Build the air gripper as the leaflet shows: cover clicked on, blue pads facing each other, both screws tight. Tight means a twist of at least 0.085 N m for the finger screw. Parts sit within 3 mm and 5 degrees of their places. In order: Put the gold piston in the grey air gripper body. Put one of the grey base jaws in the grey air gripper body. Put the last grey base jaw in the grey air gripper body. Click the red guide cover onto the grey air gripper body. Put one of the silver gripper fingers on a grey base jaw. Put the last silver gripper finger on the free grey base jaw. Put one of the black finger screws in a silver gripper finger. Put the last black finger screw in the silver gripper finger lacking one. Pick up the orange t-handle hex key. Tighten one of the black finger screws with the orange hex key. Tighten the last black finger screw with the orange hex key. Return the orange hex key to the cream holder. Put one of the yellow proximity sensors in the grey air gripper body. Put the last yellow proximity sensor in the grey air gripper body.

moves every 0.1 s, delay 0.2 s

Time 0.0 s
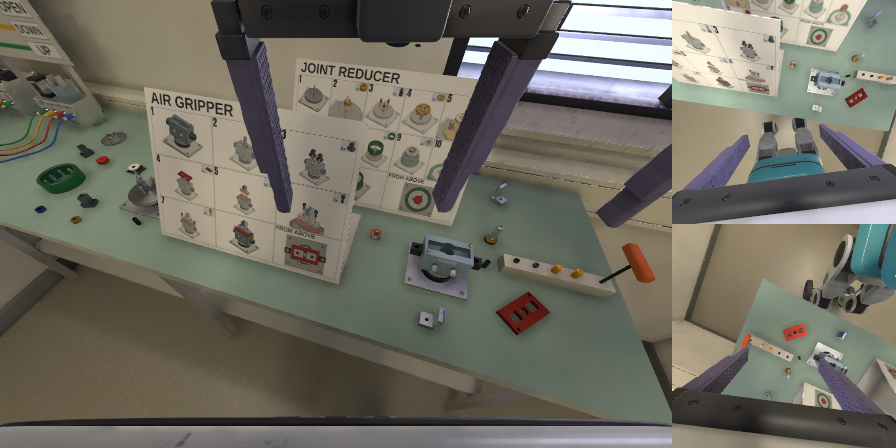C550 R596555297500600500400500501128e632505233 L507540290500600500600500500128e433489290 E500551

hold
R500497500 L500497500
R500490500e500490500 L500490500e500491500
R500482500e500482500 L500482500e500482500
R500478500e500478500 L500478500e500478500
R500479500e500479500 L500479500e500479500
R500482500e500481500 L500482500e500480501
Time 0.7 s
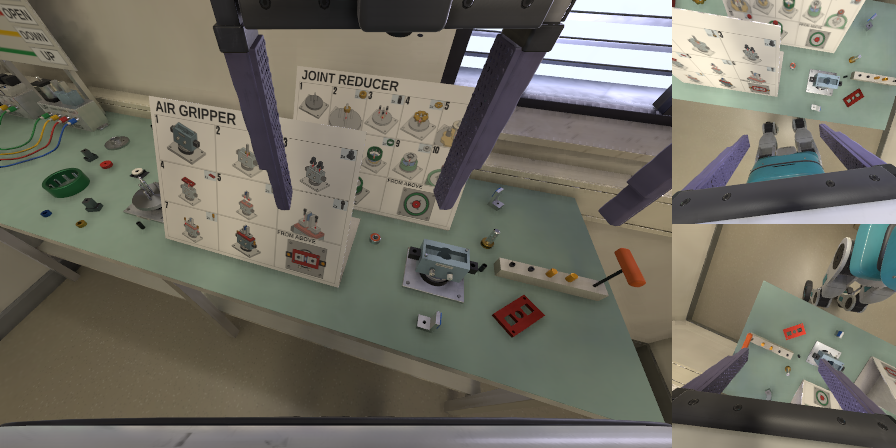C550 R596554297500600500400500501128e632506233 L507539290500600500600500500128e433490290 E500551

R500489500e501488500 L500490500e499487501
L500497500
hold
hold
hold
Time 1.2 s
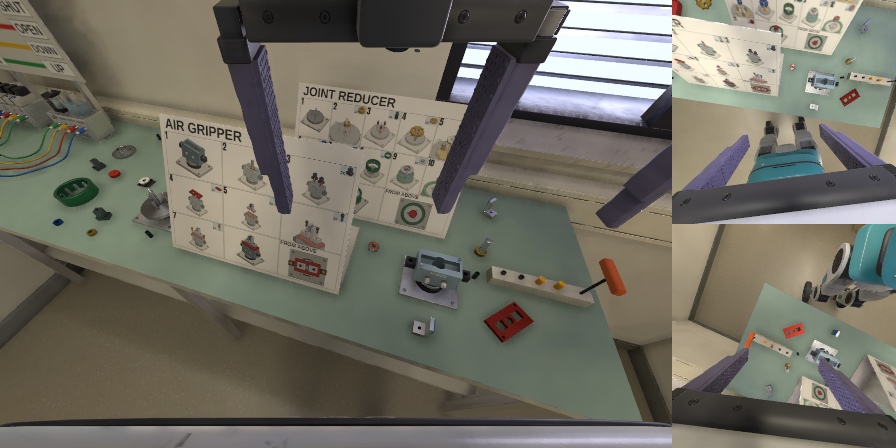C550 R596555297500600500400500501128e632505233 L507541290500600500600500500128e433489290 E500551

hold
E492497
E469490
E437480
E404469
E381462
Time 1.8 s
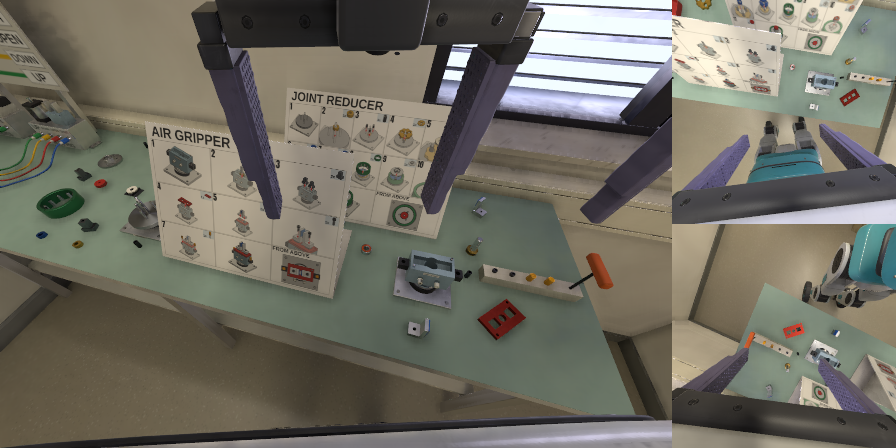C549 R591555303500600500400500493128e632505242 L502541290500600500600500507128e429490285 E496550

E372459
E379461
E401468
E435479
hold
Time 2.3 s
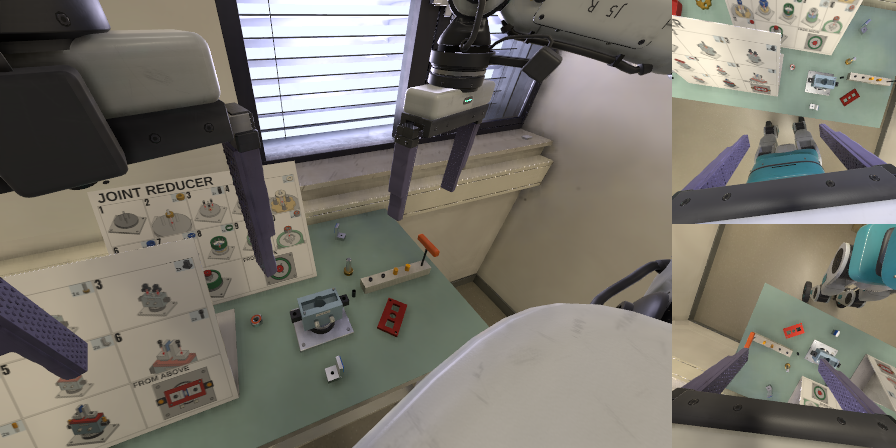C537 R531560341500600500424500436128e599509316 L467545277500600500576500565128e411494230 E460538

hold
hold
hold
hold
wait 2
B500500503
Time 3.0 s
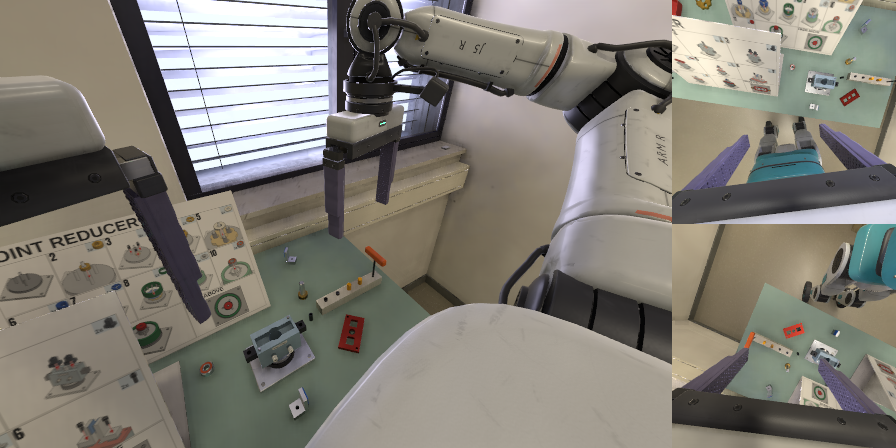C534 R512561344500600500435500424128e584511330 L460546271500600500564500576128e412495214 E450535

B500500509
B500500517
B500500524
R499500500 B500500532
B500500540
L499500499 B499500547
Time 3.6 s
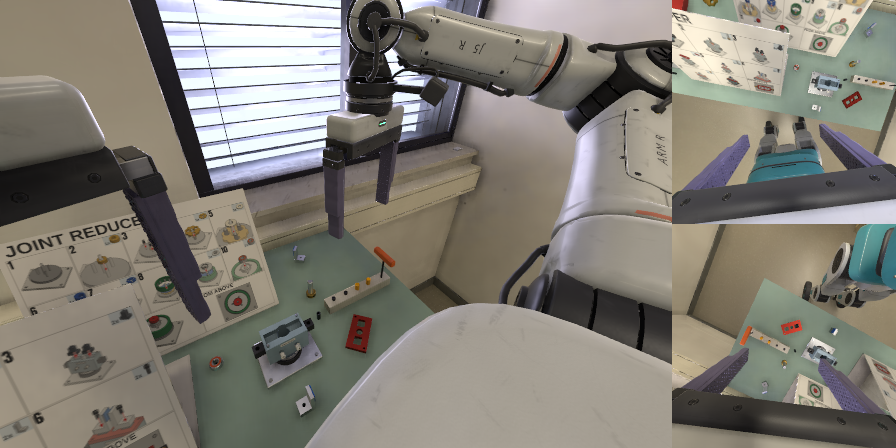C534 R512561344500600500435500424128e584511330 L460546271500600500564500576128e412495214 E450535

R499500499 B499500552
B500500558
B500500564
B500500569
B499500572
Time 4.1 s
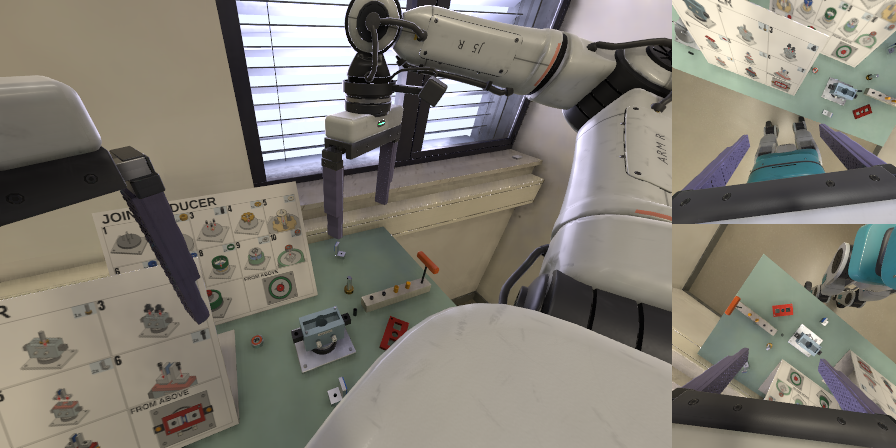C534 R511561344500600500435500424128e583510331 L459546270500600500564500576128e412495214 E450535

B499500575
R500500500 B499500578
R499500500 B500500580
B500500581
B500500581
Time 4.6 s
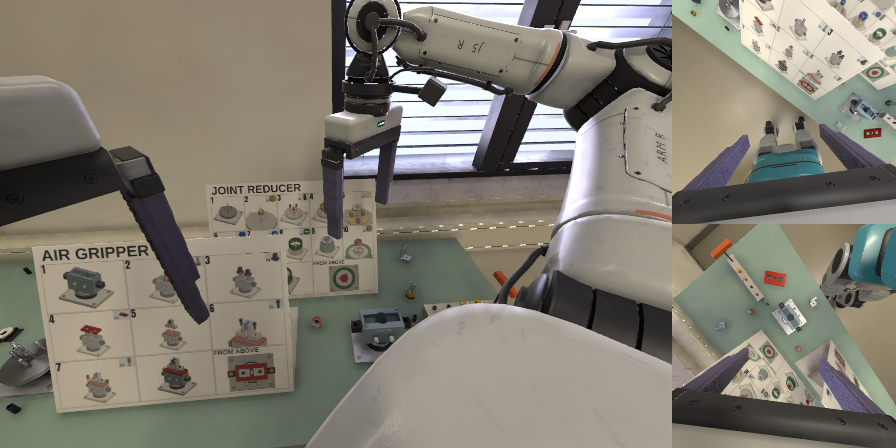C534 R511561344500600500435500424128e583510330 L459546270500600500564500576128e412495214 E450535

B499500580
B499500578
B499500576
B500500574
B500500570
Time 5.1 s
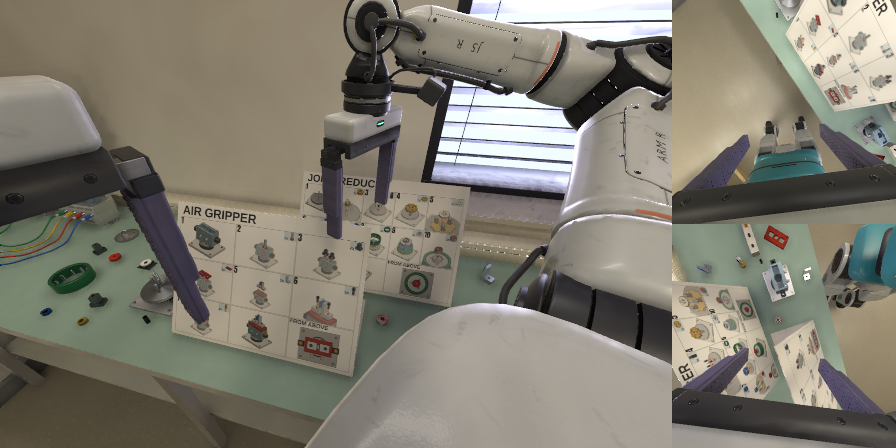C534 R511561344500600500435500424128e583510330 L459546270500600500564500576128e412495214 E450535

B500500565
R501500500 B499500560
B499500555
B500500549
B500500542
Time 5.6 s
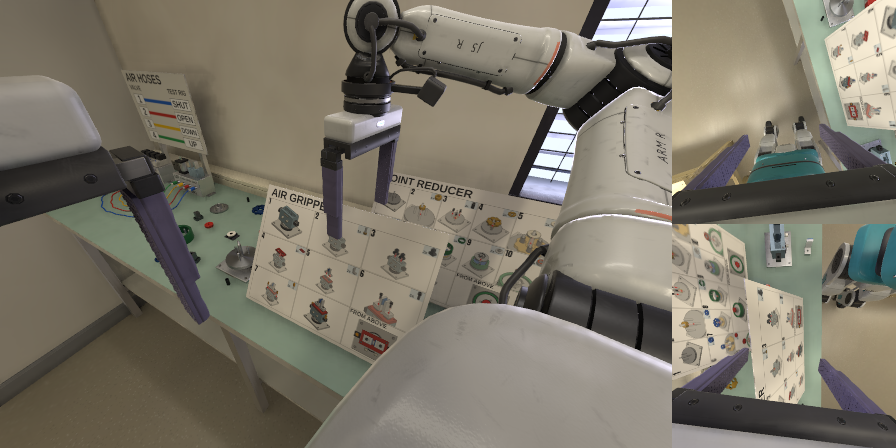C534 R511561344500600500435500424128e583510330 L459546270500600500564500576128e412495214 E450535

B500500534
R501500500 B500500527
L501500500 B500500520
B500500512
R501500500 B499500504
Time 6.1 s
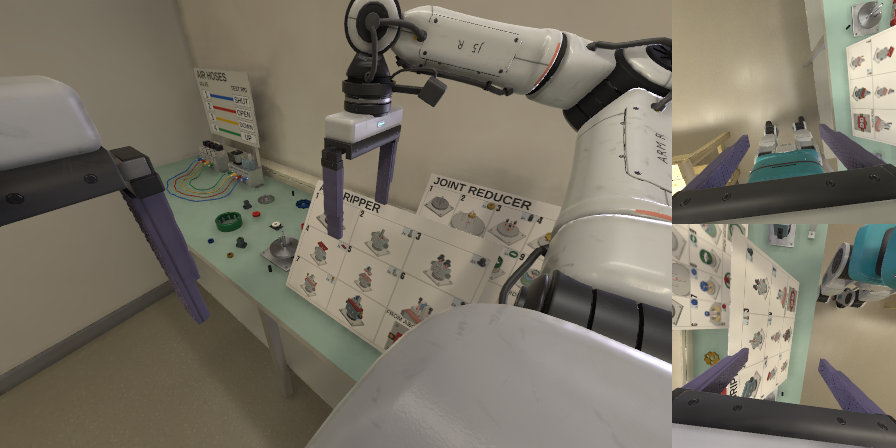C534 R511561344500600500435500424128e583510330 L459546270500600500564500576128e412495214 E450535

B494500500
B486500500
B477500500
R501499499 B468500500
B460500501
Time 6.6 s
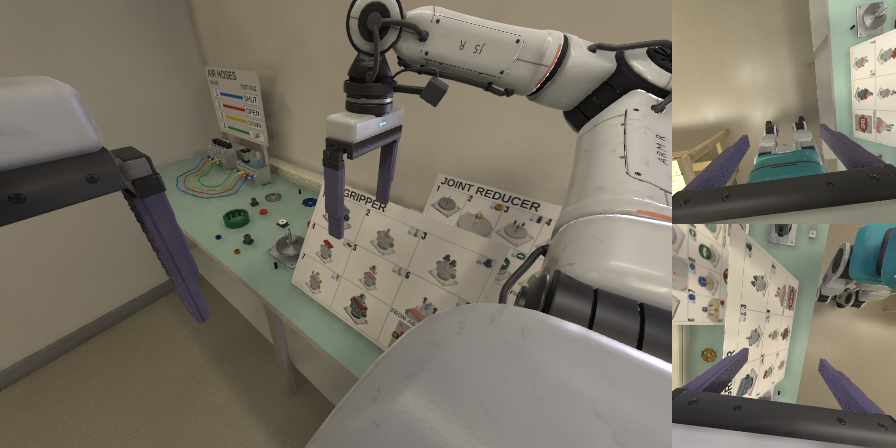C534 R512561343500600500435500424128e584511330 L460546270500600500564500576128e412495214 E450535

B453500501
B447500501
B442500500
B437500500
B434500501
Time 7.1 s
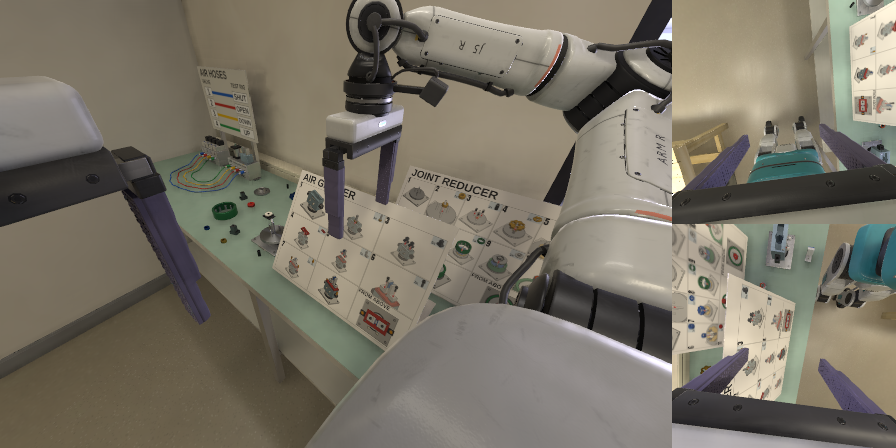C534 R512561344500600500435500424128e584511330 L459546270500600500564500576128e412495214 E450535

B433500501
B433500500
L500500501 B434500500
B436499501
B439499501
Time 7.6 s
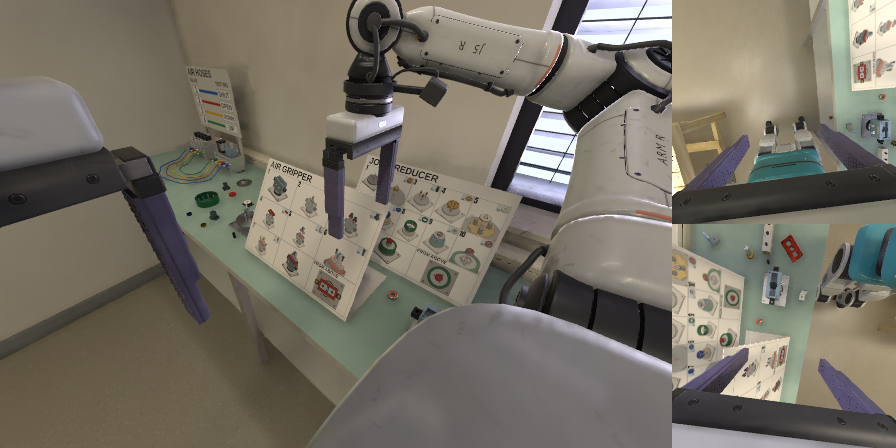C534 R512561344500600500435500424128e584511330 L459546270500600500564500576128e412495214 E450535

B443500501
B448501500
B455500500
B463500500
B471500500
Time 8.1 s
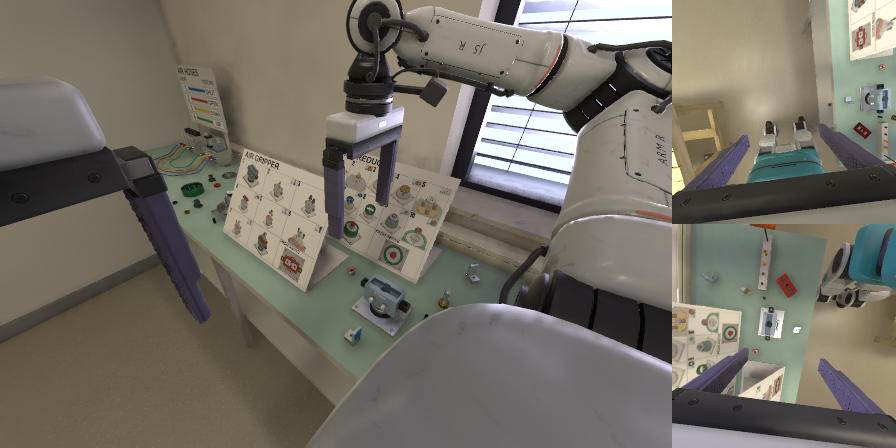C534 R512561344500600500435500424128e583511331 L459546271500600500564500576128e412495215 E450535

B480500500
B489500501
hold
hold
hold
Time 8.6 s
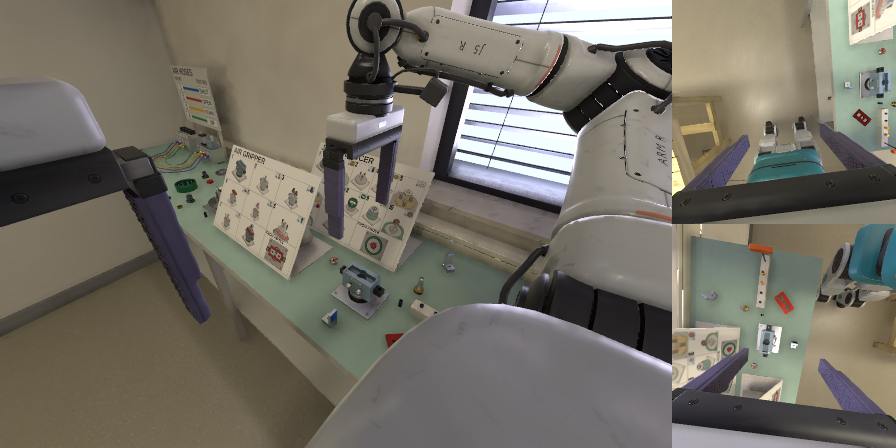C534 R511561344500600500435500424128e583511331 L459546271500600500564500576128e412495215 E450535

hold
hold
hold
R501500502500502500500
R504498504501505499500
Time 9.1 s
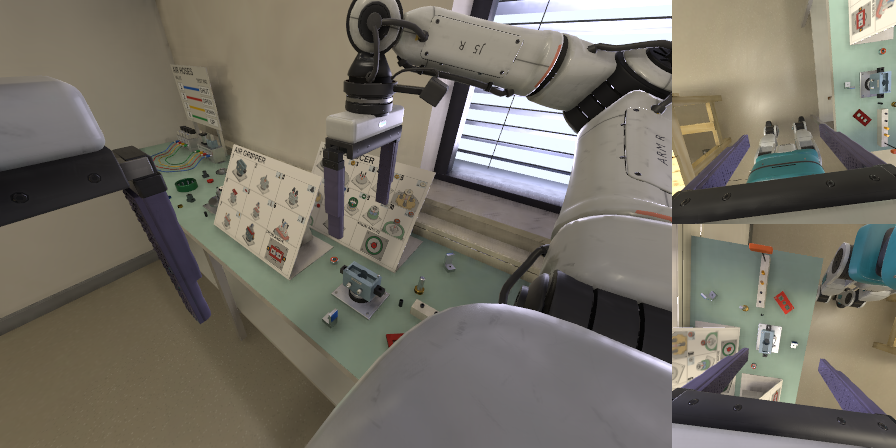C534 R512561344500600500435500424128e584511330 L460546271500600500564500576128e412495214 E450535

R509496507501509499500e504495495
R513495510502513499500e507494492
R516494513502516499500e508494491
R520493515502520498500e509493489
R525492516503523498500e511493487
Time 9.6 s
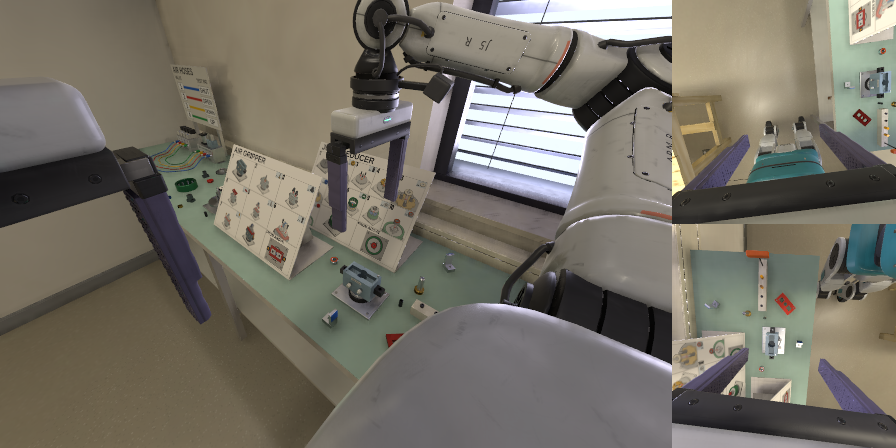C534 R515560347501600501426502433128e586510329 L460546271500600500564500576128e412495214 E450535

R529491517503526499500e514494484
R533491516502528500500e515495483
R536493514502529500500e516496482
R537494512501529500500e516498482
R537496510501528501500e516501482
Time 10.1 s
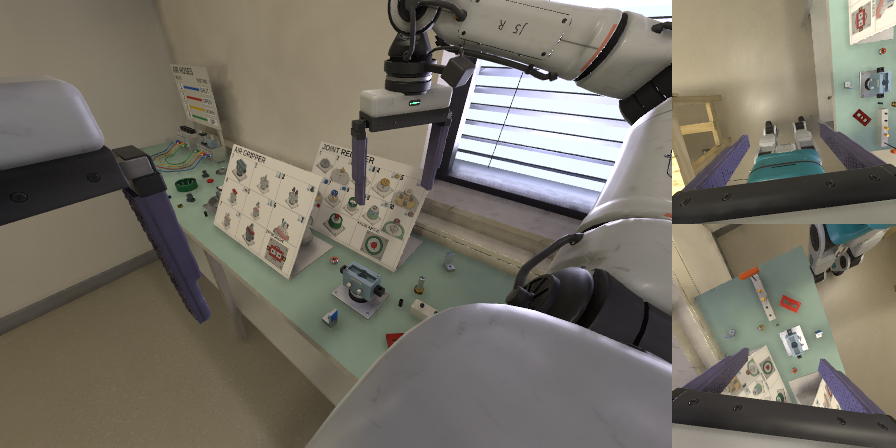C534 R530555356504600504404504473128e593507321 L460546271500600500564500576128e412495214 E450535

R537498508500527501500e515502482
R535500505499525501500e514504484
R531501503499523501500e512506487
R526503501499519501500e511506488
R521503500499515501500e509506490
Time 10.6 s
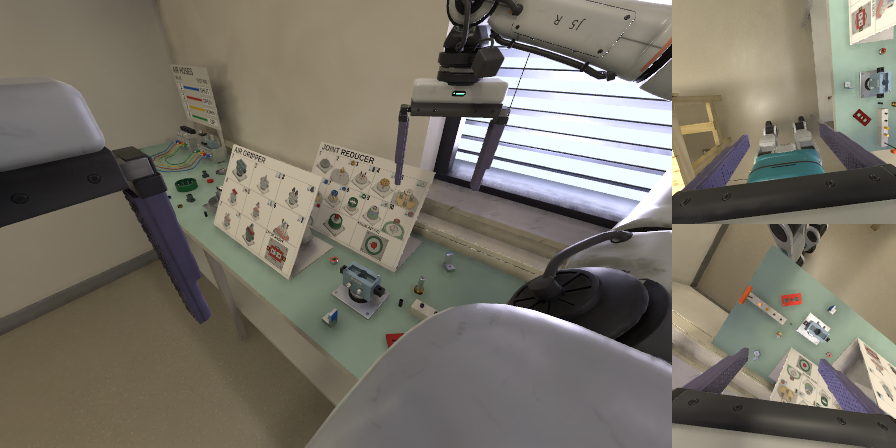C534 R550553360502600502404502526128e602508311 L460546271500600500564500576128e412495214 E450535

R515502500499511501500e506504493
R508502500499506501500e503502496
R503501500e501501499
hold
R500500500500500499500
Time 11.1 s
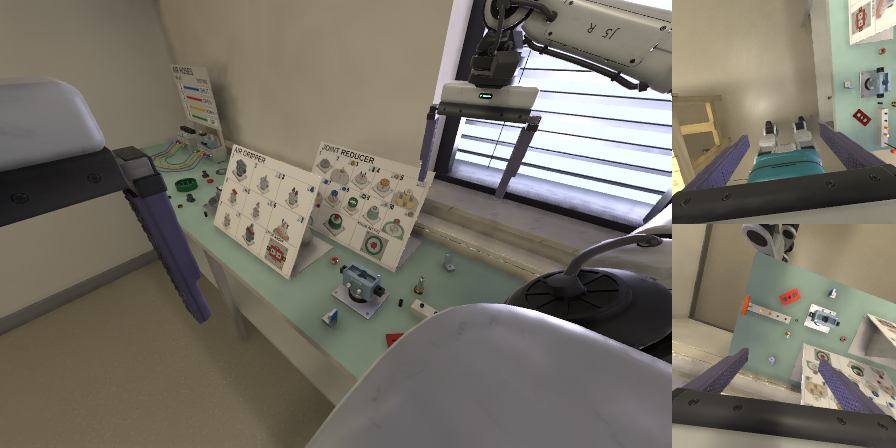C534 R560555361500600500414500551128e606511306 L460546271500600500564500576128e412495214 E450535

hold
R499500500500500500500
hold
R500501500500501500460
R500509501500508500460e500492493
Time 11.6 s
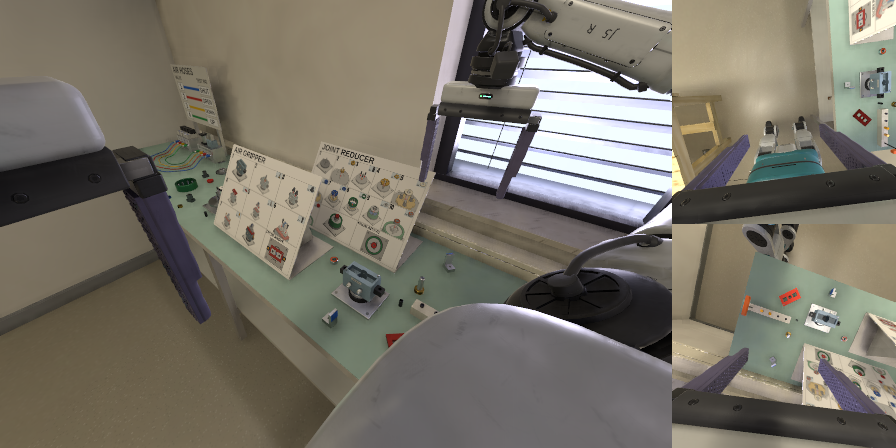C534 R560555361500600500414500551128e606511306 L460546271500600500564500576128e412495214 E450535

R499520501500518500460e499486489
R498530501500527500500e500490491
R497537502501533500500
R497541502501535500460
R497541502500536501460
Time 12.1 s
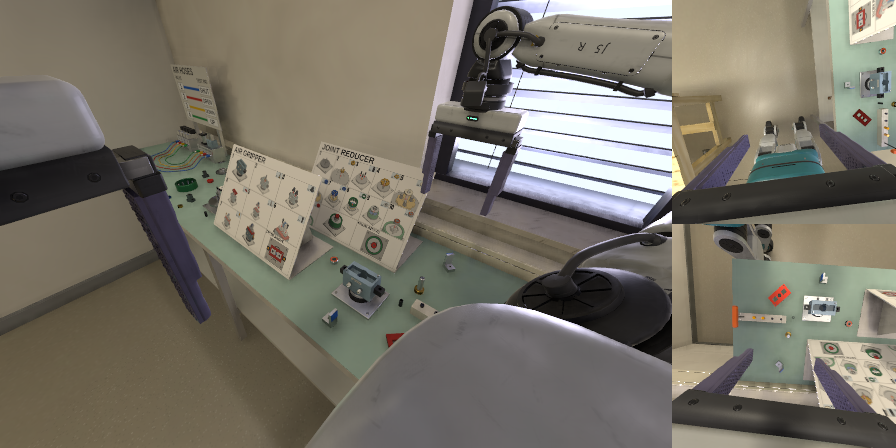C534 R560565361500600500435500576101e606507303 L460546271500600500565500576128e412495214 E450535

R497540501500537501460
R497541501500537500460
R497541502501537500460
R497540502501536500477
R498540502501536500500
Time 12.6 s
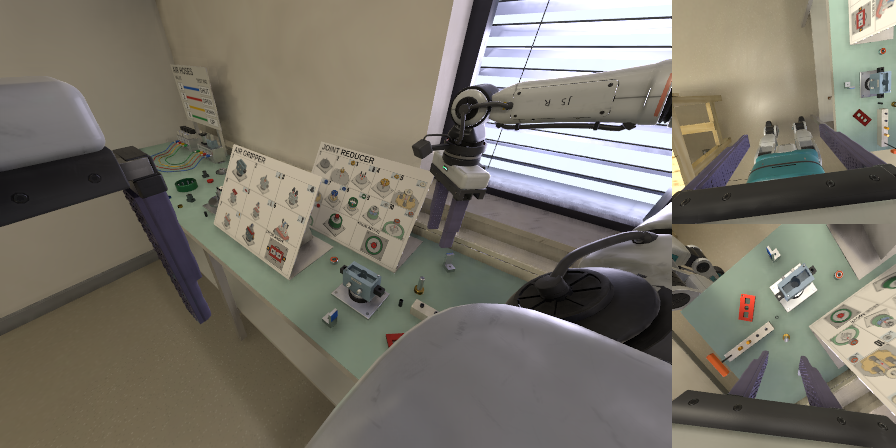C534 R558588362500600499500501600046e604506305 L460546271500600500564500576128e412495214 E450535

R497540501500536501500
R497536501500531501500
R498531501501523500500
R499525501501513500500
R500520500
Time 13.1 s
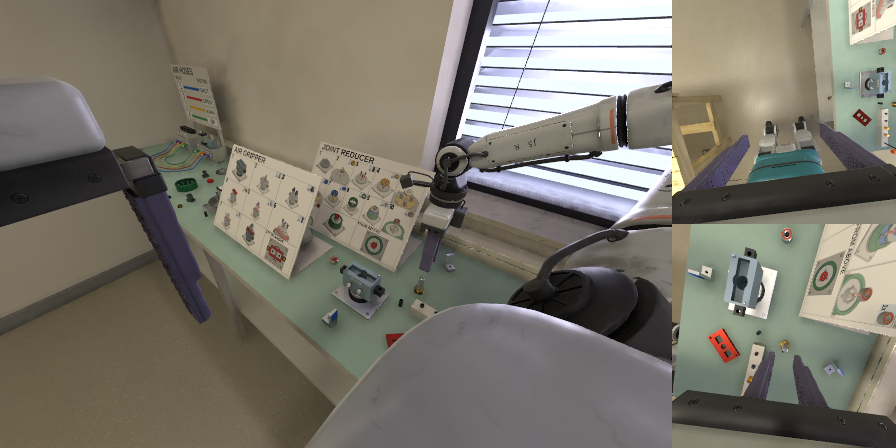C534 R556610363500600499559501580034e601508312 L460546271500600500564500576128e412495214 E450535

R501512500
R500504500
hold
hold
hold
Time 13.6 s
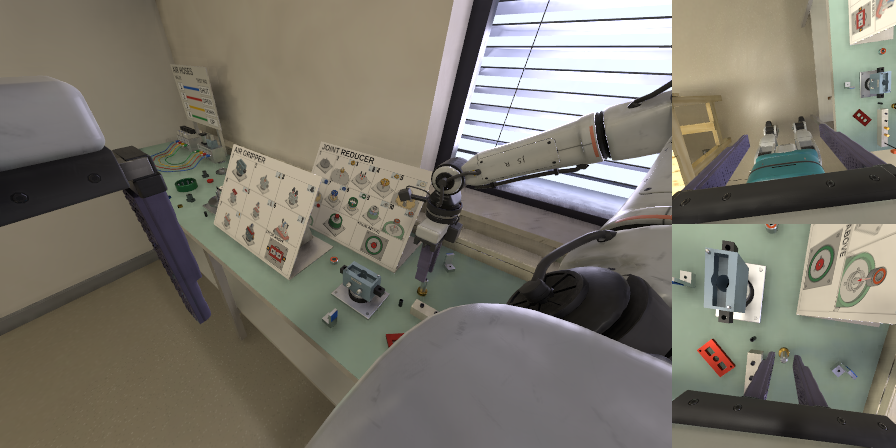C534 R556617363500600500565500576034e599510315 L460546271500600500564500576128e412495214 E450535

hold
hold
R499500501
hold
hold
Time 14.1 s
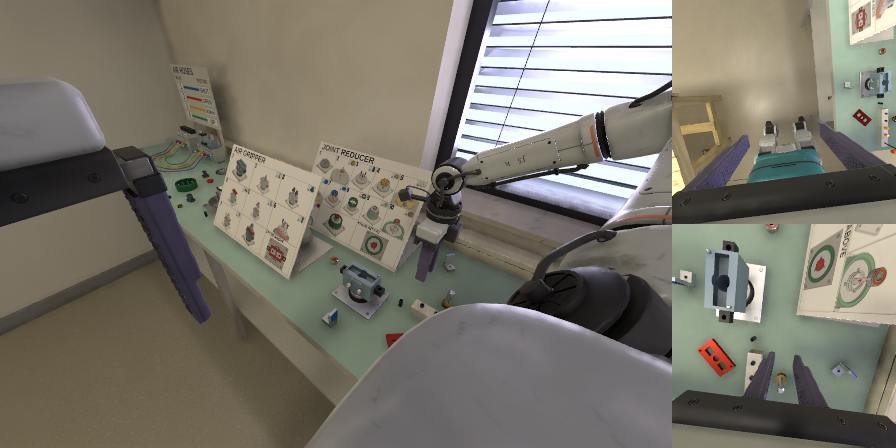C534 R556617363500600500565500576034e599510315 L460546271500600500564500576128e412495214 E450535

R500489500
R500477500
R500466500
R501462501
R501467501
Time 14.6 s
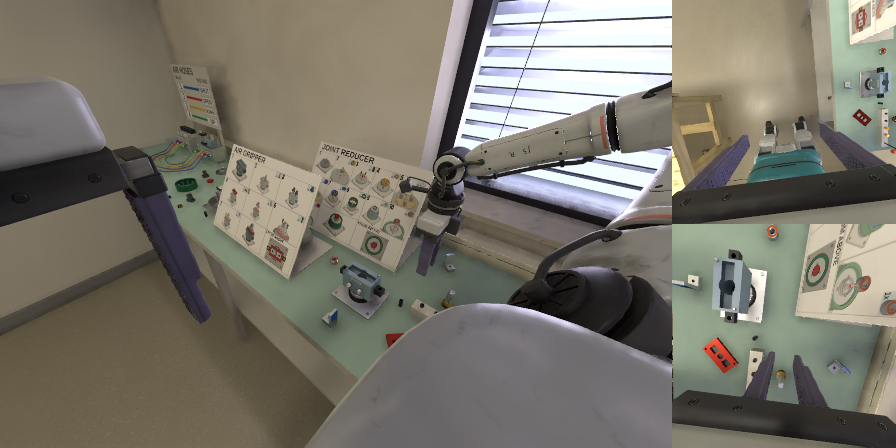C534 R556610363500600500565500576034e600508314 L460546271500600500564500576128e412495214 E450535

R500477501
R500488500
hold
R500500500
hold
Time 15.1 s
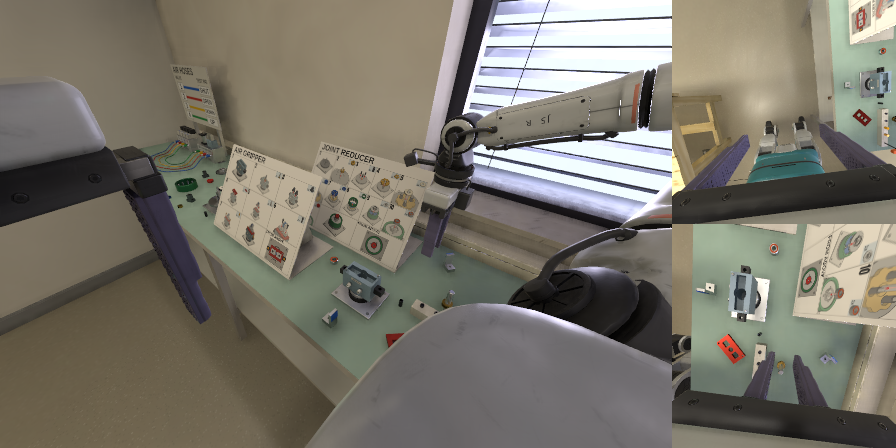C534 R556597364500600500565500576034e601504308 L460546271500600500564500576128e412495214 E450535

hold
B491500500
B475500500
B462500500
B459500500
B467500500
B482500500
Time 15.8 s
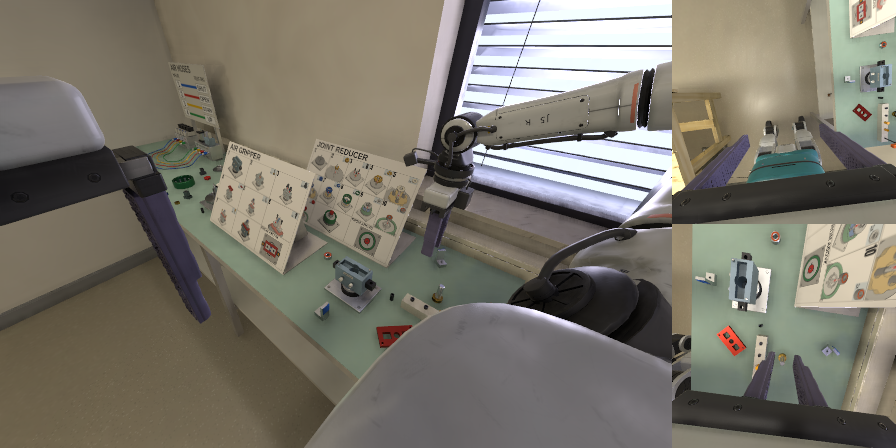C534 R557597364500600500565500576034e601504308 L460546271500600500564500576128e412495214 E450535

hold
hold
hold
hold
hold
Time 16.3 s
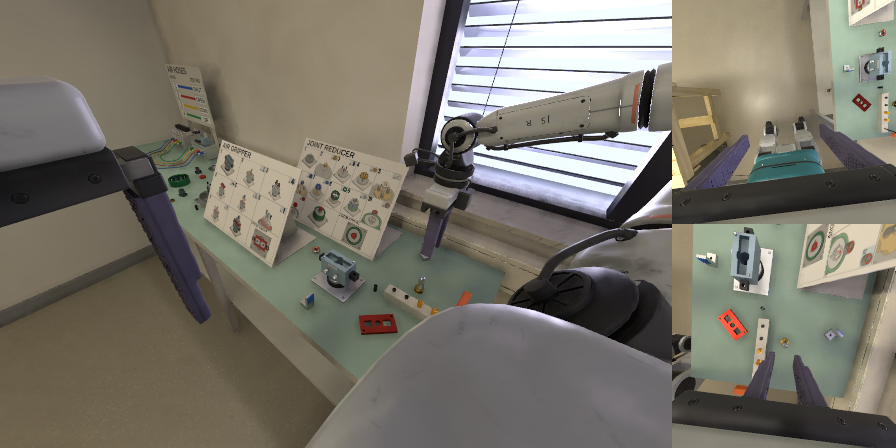C534 R556597364500600500565500576034e601504308 L460546271500600500564500576128e412495214 E450535

hold
hold
R500509500
R501518500
R501526501
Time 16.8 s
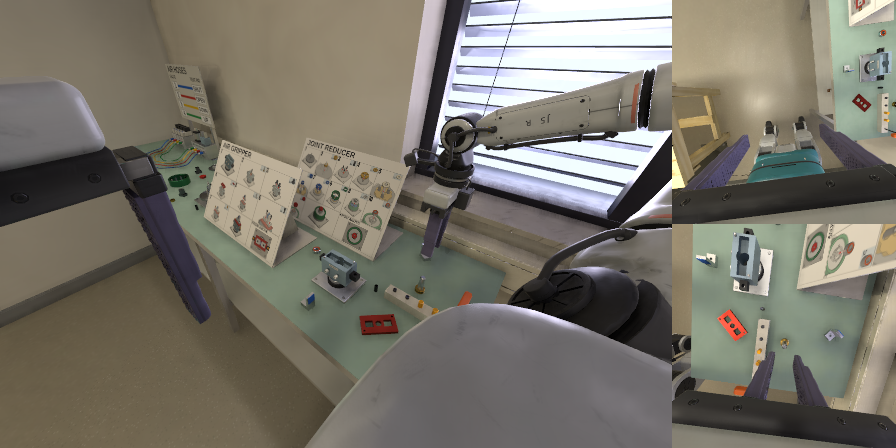C534 R556597364500600500565500576034e601504309 L460546271500600500564500576128e412495214 E450535

R501530501
R500528501
R500523500
R501519500
R500515500
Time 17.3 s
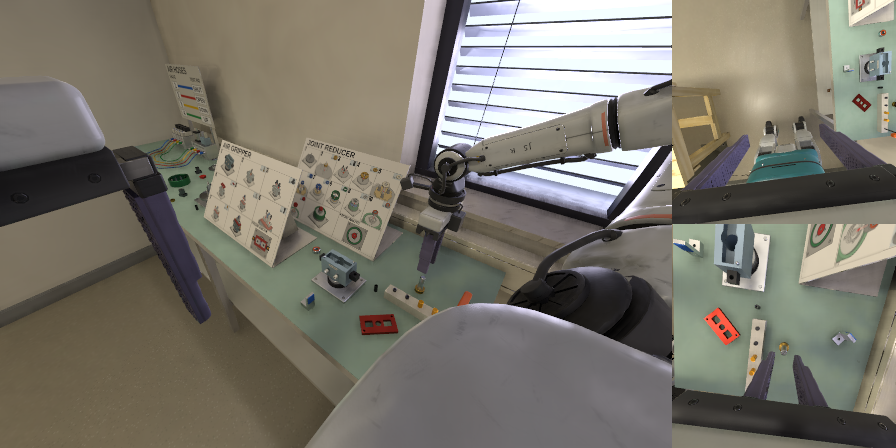C534 R557612364500600500565500576034e600508313 L460546271500600500564500576128e412495214 E450535

R500508500
R500502500
hold
hold
R500505500
R500510500
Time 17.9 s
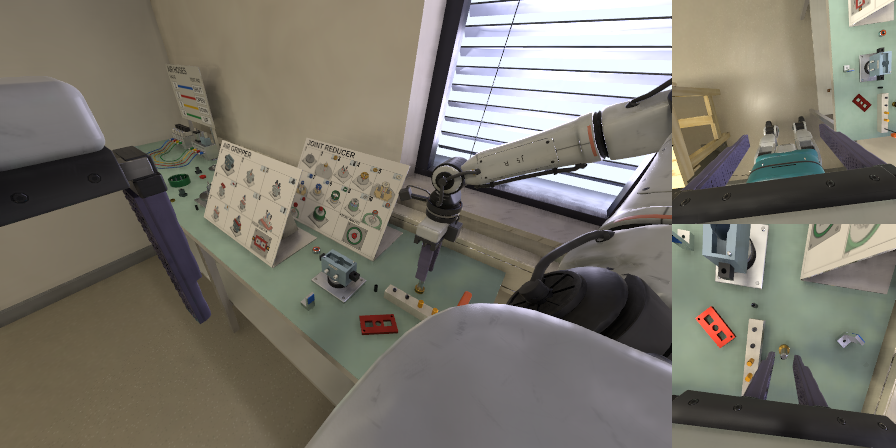C534 R557617364500600500565500576034e599510316 L460546271500600500564500576128e412495214 E450535

R500512500
R500510500
R500506500
hold
hold
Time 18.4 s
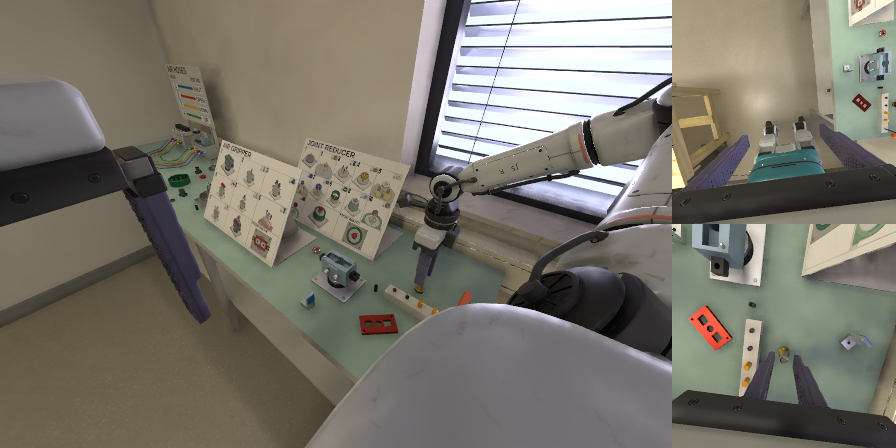C534 R557622364500600500565500576034e598512318 L460546271500600500564500576128e412495214 E450535

R500500500500500500474
hold
hold
hold
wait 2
R500498500
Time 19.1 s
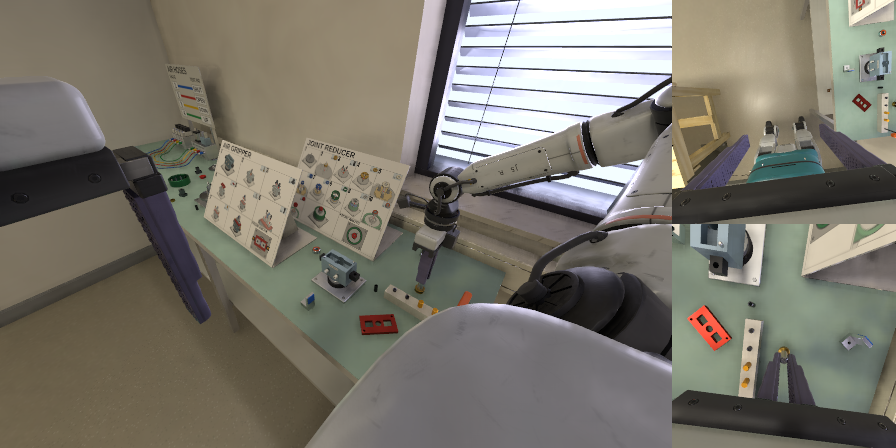C534 R557622364500600500565500576013e598512318 L460546271500600500564500576128e412495214 E450535

R500491500
R500482500
R500476500
R500472500
R500470500
R500472500
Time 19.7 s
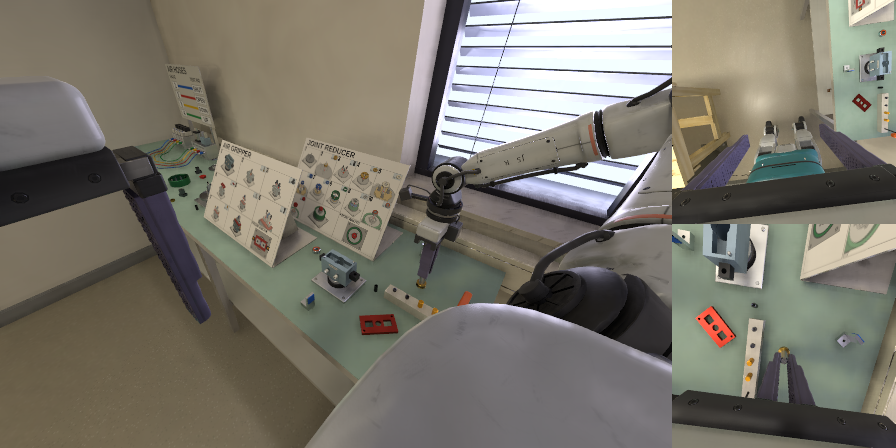C534 R557616364500600500565500576013e599509315 L460546271500600500564500576128e412495214 E450535

R500477499
R500483500
R500491500
R500497500
hold
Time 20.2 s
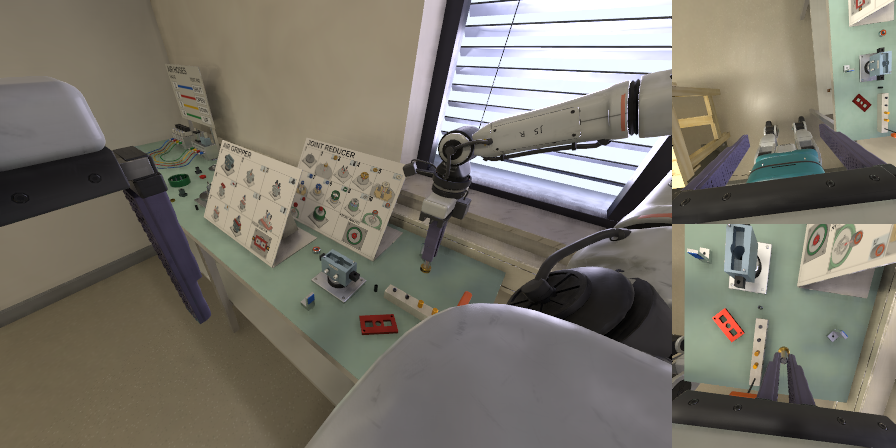C534 R557602364500600500565500576013e600504310 L460546271500600500564500576128e412495214 E450535

hold
hold
R493493501
R484487503
R470487505
R457491506e490518526
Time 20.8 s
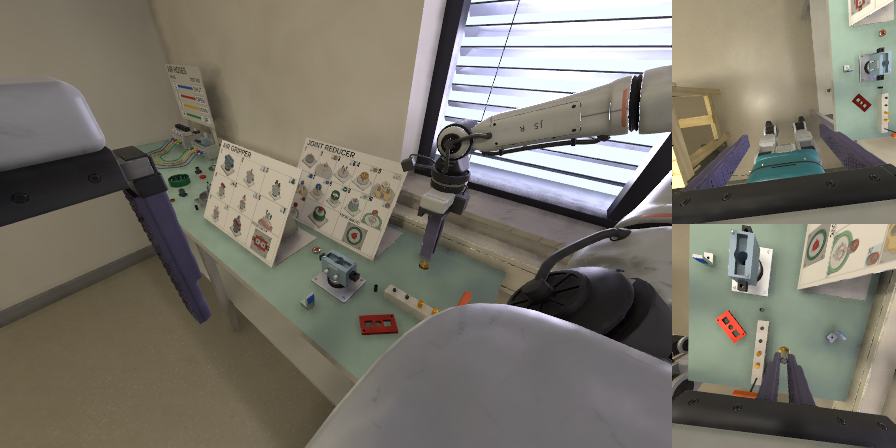C534 R554599364500600500565500576013e600504310 L460546271500600500564500576128e412495214 E450535

R451493507
R451493508
R462494506e486533528
R473496504e491533520
R478496504e490523515
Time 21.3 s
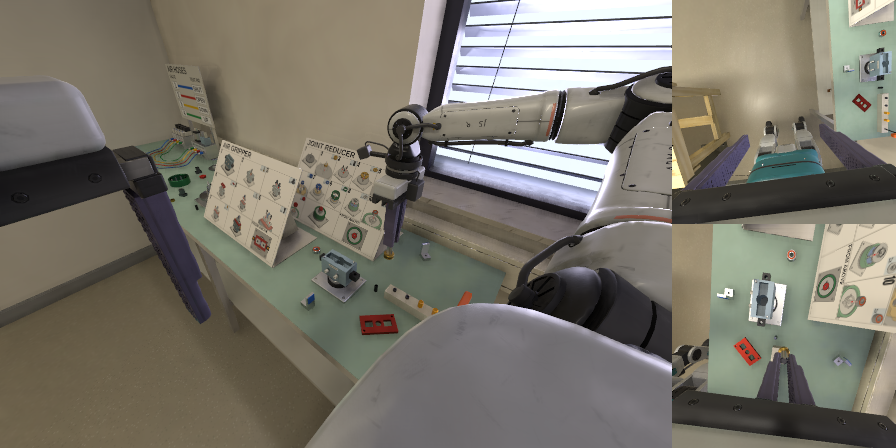C534 R531594368500600499565500576013e593515324 L460546271500600500564500576128e412495214 E450535

R481496503e486506512
R479497503500501500500e483484508
R470498505e471461507
R461500506e459458509
R459504506
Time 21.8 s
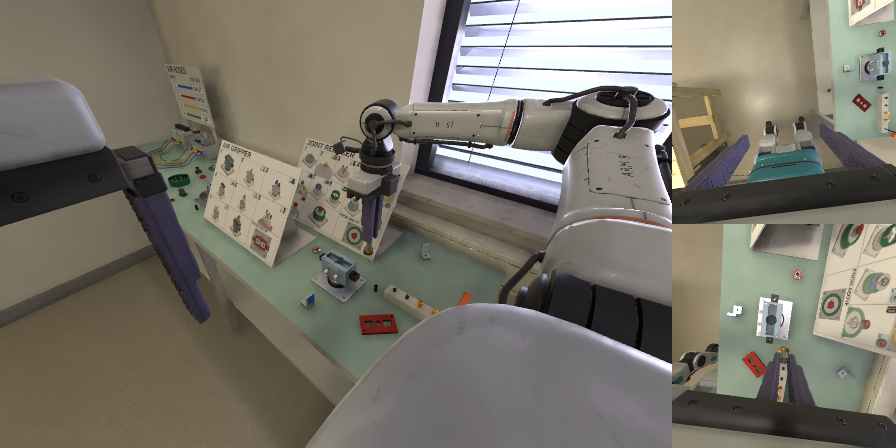C534 R519593370500600499566500575013e586521333 L460546271500600500564500576128e412495214 E450535

R465509505
R477513504
R491516502
R498513500
R500506500
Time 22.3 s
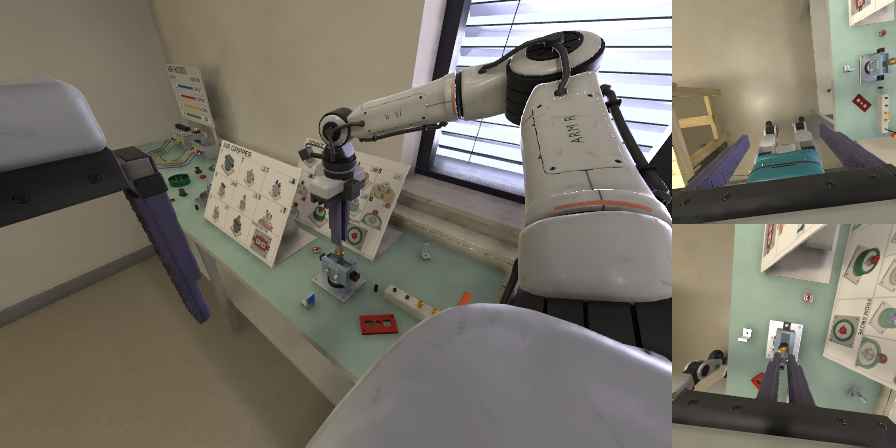C534 R502598372501600499566500575013e565508338 L460546271500600500564500576128e412495214 E450535

hold
hold
R501502500
R502504500
R502506500
R500505501
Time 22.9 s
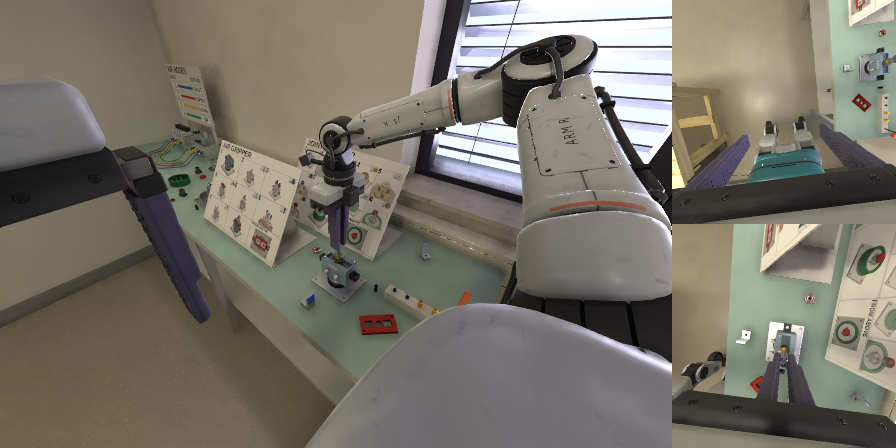C534 R502601372500600500566500575013e565509339 L460546271500600500564500576128e412495214 E450535

R500503500
hold
hold
hold
R500508500
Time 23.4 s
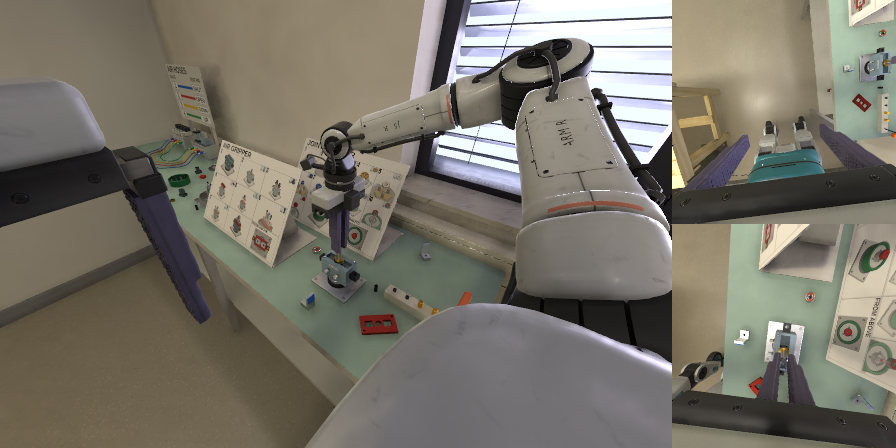C534 R502603372500600500566500575013e565509339 L460546271500600500564500576128e412495214 E450535

R500517500
R500520500
R500518500
R500513500
R500508501
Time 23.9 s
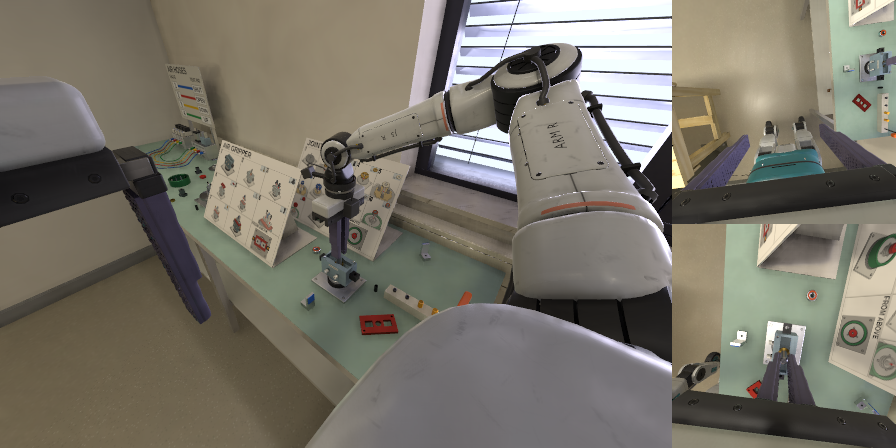C534 R502609372500600500566500575013e563511340 L460546271500600500564500576128e412495214 E450535

R500504500
R500501500
hold
hold
R500501500500499500515
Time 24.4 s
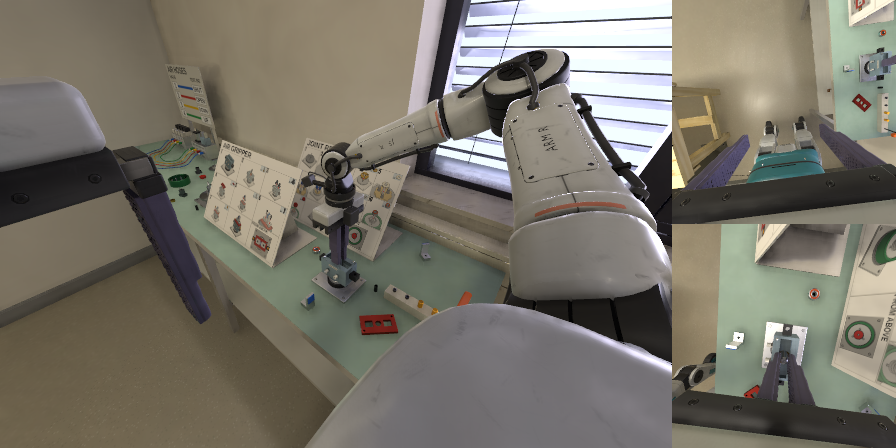C534 R502613372500600500566500575013e562512341 L460546271500600500564500576128e412495214 E450535

R500501500500499500511
hold
hold
hold
hold
hold
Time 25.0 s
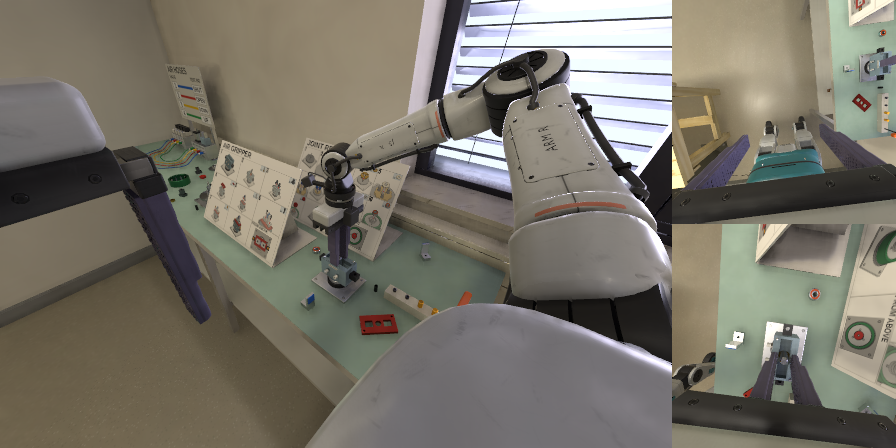C534 R502613372500600500565500576024e562512341 L460546271500600500564500576128e412495214 E450535

hold
R500489500
R498477496500499501512
R490474483500496500500
R482476469500492499500
R477479463500490500500
R477483463500489500500e491488496
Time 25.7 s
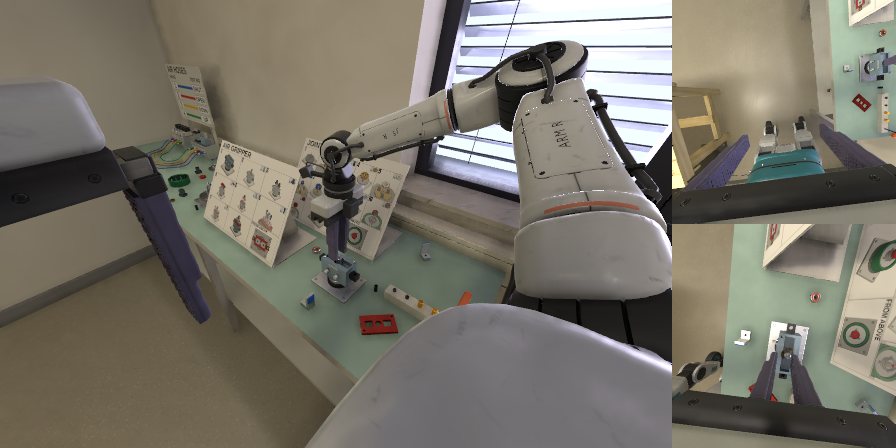C534 R500606369499600500563501578024e563509339 L459546271500600500564500576128e412495214 E450535

R482487470499491500500
R488492479499494500500
R494496489
hold
hold
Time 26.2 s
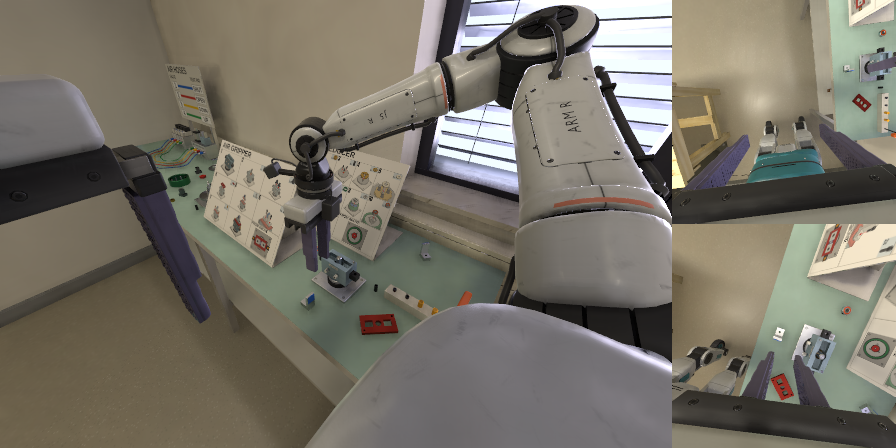C534 R490597352500600500549500587036e559502337 L460546271500600500564500576128e412495214 E450535

hold
B502500500
B505500500
B510500500
B516500500
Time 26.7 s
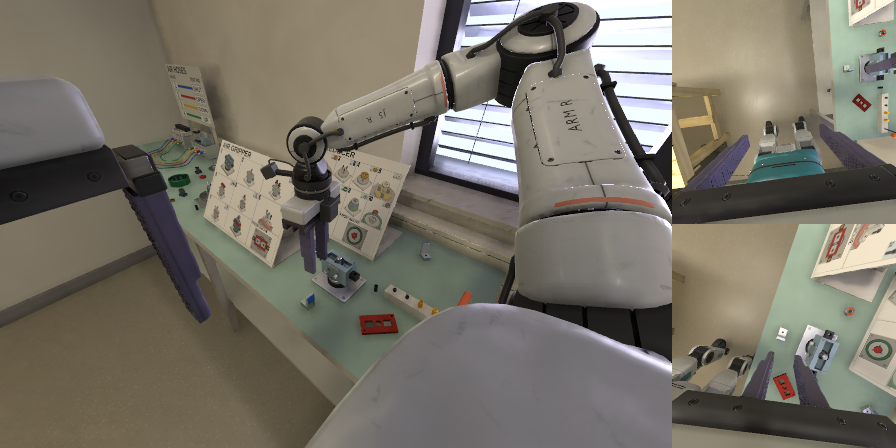C534 R490596351499600500549500587036e559502337 L460546271500600500565500576128e412495215 E450535

B521500500
B526500500
B531500500
B536500500
B541500501
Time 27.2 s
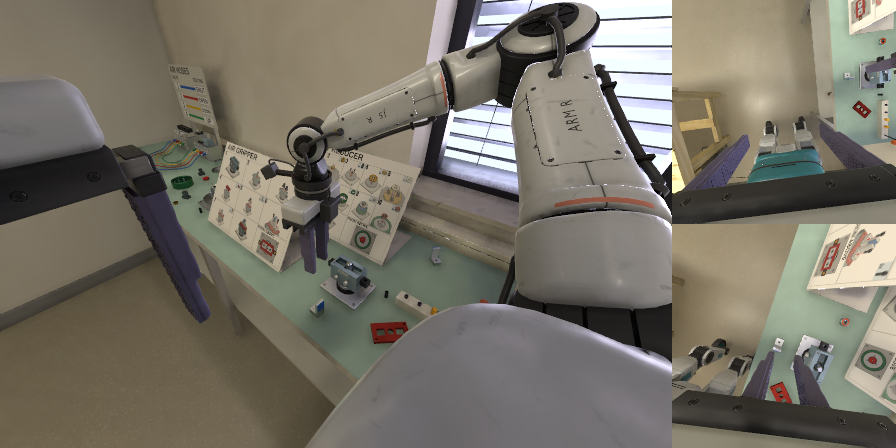C534 R490596351499600500549500587036e559502337 L460546271500600500564500576128e412495214 E450535

B545500501
B549500500
B552500500
B556500500
B559500500
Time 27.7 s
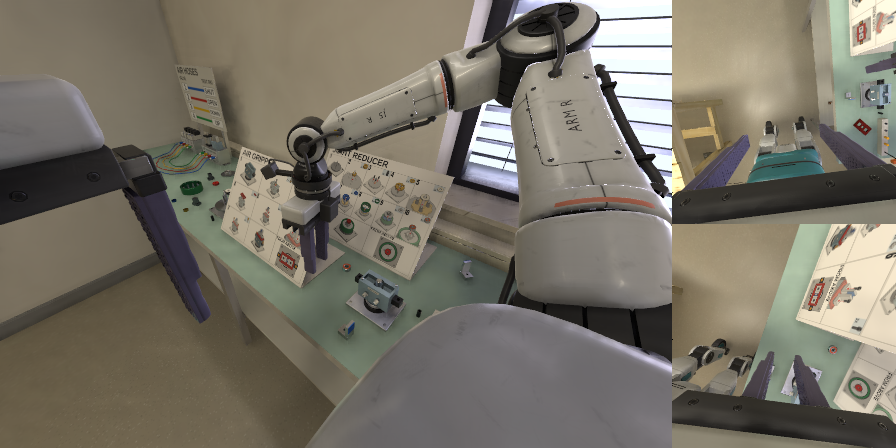C534 R490596351499600500549500587036e559502337 L460546271500600500564500576128e412495214 E450535

B562500500
B565500501
B567500501
B569500500
B571500500
